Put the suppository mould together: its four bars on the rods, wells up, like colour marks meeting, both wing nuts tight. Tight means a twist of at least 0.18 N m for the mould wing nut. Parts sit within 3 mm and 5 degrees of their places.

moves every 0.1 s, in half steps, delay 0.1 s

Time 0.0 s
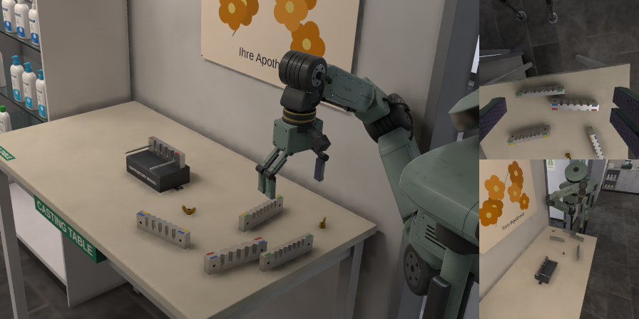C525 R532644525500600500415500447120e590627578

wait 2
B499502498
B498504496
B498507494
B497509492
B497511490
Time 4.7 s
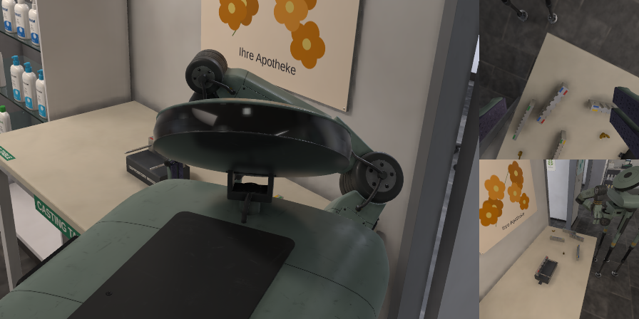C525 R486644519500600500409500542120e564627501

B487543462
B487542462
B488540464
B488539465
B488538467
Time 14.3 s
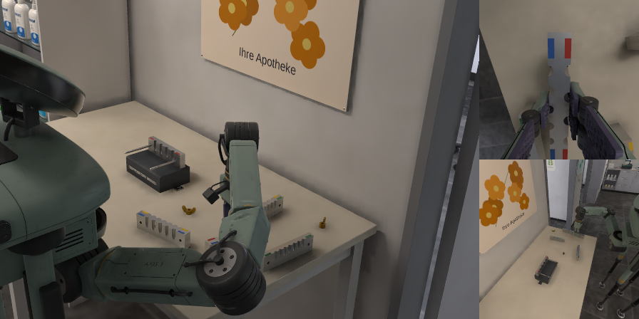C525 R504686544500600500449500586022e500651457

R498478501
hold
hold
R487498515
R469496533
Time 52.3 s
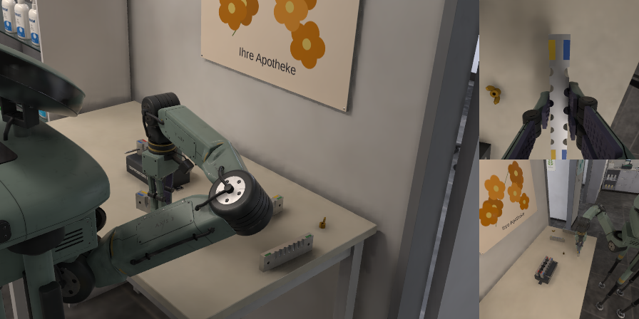C525 R461682569500600500442500419020e504635491

hold
hold
R493498508500486500500
R484498517500470500500
R472496529500452500500
R465496537500440500500
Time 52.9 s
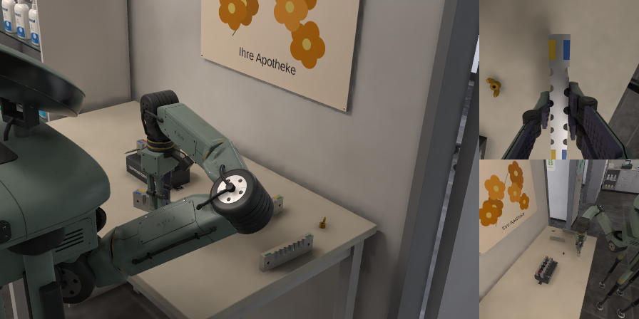C525 R459682571500600500450500413020e505636494

R459496543500434500500e507520581
R457496543500432500500
R459494544502432499500
R459494544502432499500
R459494543500432500500
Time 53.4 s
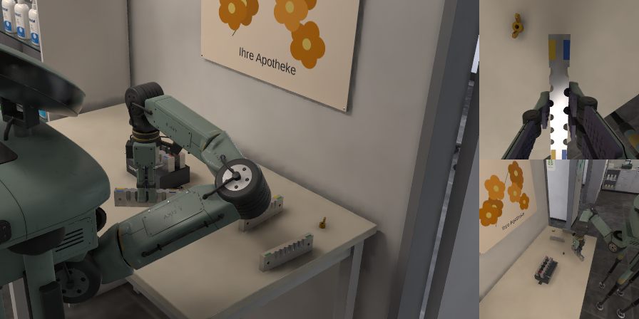C525 R449681582500600500506500400020e506640514

R458496541500432500500e489526577
R460496542501432502500
R464496544501432502500
R472498547500434500500
R475498550500430500500e473494549
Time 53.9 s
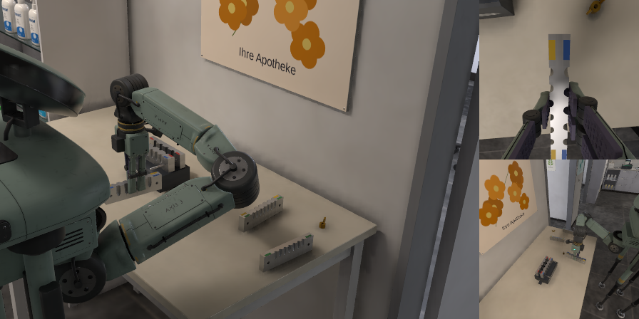C525 R439680593500600500562500422020e502645533

R480498554502432499500e474492542
R483498555503432501500e476506545
R483500557501430502500e474516551
R485502556500432500500e472496538
R484502559502430499500e469492537
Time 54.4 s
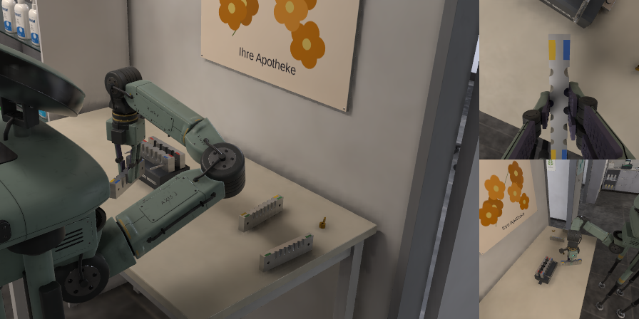C525 R434681607500600499596500472020e495647547

R483500557502432499500
R483500557501432502500
R483500557500432500500e466494535
R485500556502432499500e466488530
R489500554502436499500e467498532
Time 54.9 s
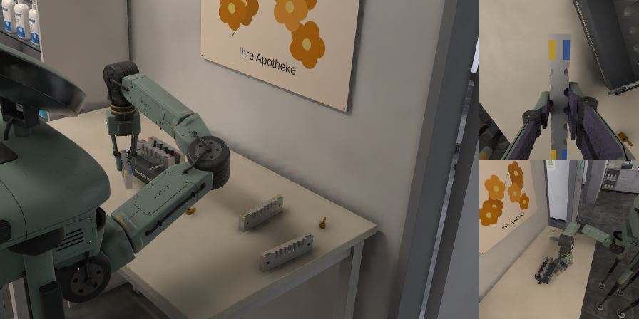C525 R430681620500600499596501527020e487647557

R499510547503452501500e479514526
R511516541503468501500
R517512530502484499500
R519504520
R512500510500500500500
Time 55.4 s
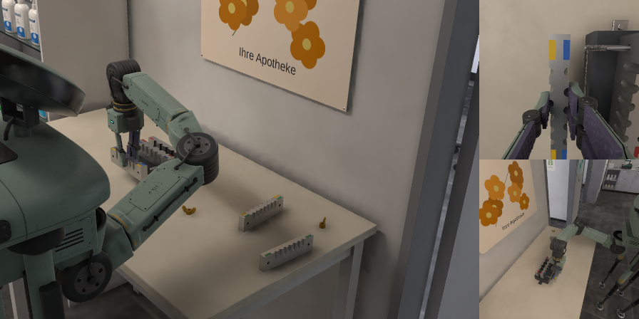C525 R430684633500600500575500566020e481649563

hold
hold
R500498500
hold
R502498504
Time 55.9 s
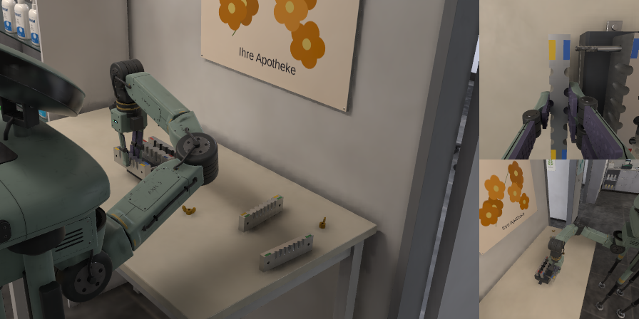C525 R432685635500600500575500566020e481649564

R503498505
R505498506
R505498506
R507498505
R507498505
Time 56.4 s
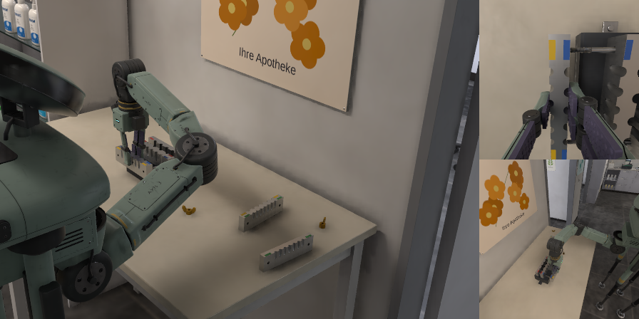C525 R433685636500600500575500566020e481649564

R508498507
R508498507
R508498507500498500500
R509498505500496500500
R509500505500496500500
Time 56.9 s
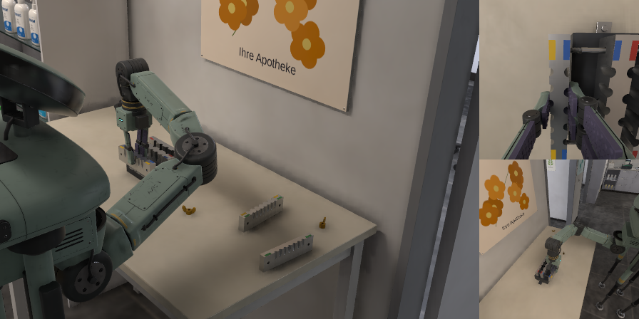C525 R435685638500600500575500566020e480650564

R509500505498496501500
R510500506
R511500508
R511500508
R511500508502500499500
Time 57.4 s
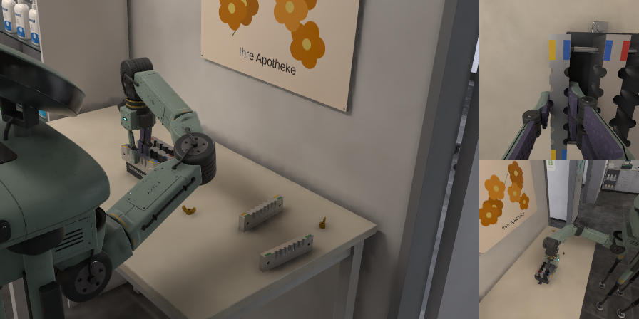C525 R437685640499600499573501568020e480650565

R509498509502504499500
R507496510501506497500
hold
hold
hold
